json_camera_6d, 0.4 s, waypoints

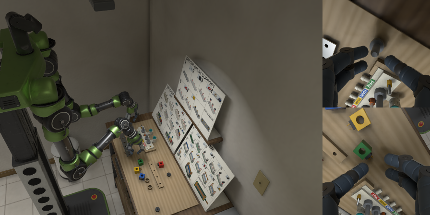R -160 275 1568, -4 76 65, -98 -17 14, 22, tips 0 -20 146, 12 20 146, -12 20 146. L -214 97 1841, -10 81 58, 69 -36 63, 23, tips 0 21 146, 12 -20 146, -12 -20 147. Base. Camera 1353, 4 -76 -65
{"right": {"position": [-0.160, 0.275, 1.568], "rotation": [-0.215, 0.626, -0.750, -0.976, -0.167, 0.141], "gripper": 0.022, "thumb": [0.000, -0.020, 0.146], "index": [0.012, 0.020, 0.146], "middle": [-0.012, 0.020, 0.146]}, "left": {"position": [-0.214, 0.097, 1.841], "rotation": [-0.714, -0.467, 0.521, 0.692, -0.360, 0.625], "gripper": 0.023, "thumb": [0.000, 0.021, 0.146], "index": [0.012, -0.020, 0.146], "middle": [-0.012, -0.020, 0.147]}, "base": [0.000, 0.000, 0.000]}

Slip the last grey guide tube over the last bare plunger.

{"right": {"position": [-0.161, 0.275, 1.568], "rotation": [-0.215, 0.626, -0.750, -0.976, -0.167, 0.141], "gripper": 0.023, "thumb": [0.000, -0.020, 0.146], "index": [0.012, 0.020, 0.147], "middle": [-0.012, 0.020, 0.146]}, "left": {"position": [-0.214, 0.105, 1.847], "rotation": [-0.715, -0.468, 0.520, 0.692, -0.362, 0.625], "gripper": 0.015, "thumb": [0.000, 0.015, 0.146], "index": [0.012, -0.016, 0.146], "middle": [-0.012, -0.015, 0.147]}, "base": [0.000, 0.000, 0.000]}
